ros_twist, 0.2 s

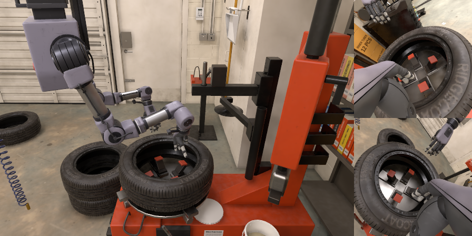R 466 -226 1022, 8 -29 -95, 9 95 -29, 96, tips 15 -12 123, 26 105 124, 5 106 125, -16 107 122, -40 102 103. L 436 216 956, -6 22 -97, -19 96 22, 96, tips 15 12 123, 26 -105 124, 5 -106 125, -16 -106 122, -40 -102 103. Base. Camera 25 -1109 1732, 38 80 -46, 91 -42 1

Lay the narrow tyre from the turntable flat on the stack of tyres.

right_twist: {linear: {x: -0.043, y: 0.103, z: -0.174}, angular: {x: 0.11, y: 0.43, z: 0.11}}
right_gripper: {position: 0.096}
right_thumb: {thumb_x: 0.000, thumb_y: 0.000, thumb_z: 0.000}
right_index: {index_x: 0.000, index_y: 0.000, index_z: 0.000}
right_middle: {middle_x: 0.000, middle_y: 0.000, middle_z: 0.000}
right_ring: {ring_x: 0.000, ring_y: 0.000, ring_z: 0.000}
right_little: {little_x: 0.000, little_y: 0.000, little_z: 0.000}
left_twist: {linear: {x: 0.035, y: -0.060, z: -0.007}, angular: {x: 0.07, y: 0.09, z: -0.50}}
left_gripper: {position: 0.096}
left_thumb: {thumb_x: 0.000, thumb_y: 0.000, thumb_z: 0.000}
left_index: {index_x: 0.000, index_y: 0.000, index_z: 0.000}
left_middle: {middle_x: 0.000, middle_y: 0.000, middle_z: 0.000}
left_ring: {ring_x: 0.000, ring_y: 0.000, ring_z: 0.000}
left_little: {little_x: 0.000, little_y: 0.000, little_z: 0.000}
cmd_vel: {linear: {x: 0.000, y: 0.000}, angular: {z: 0.00}}
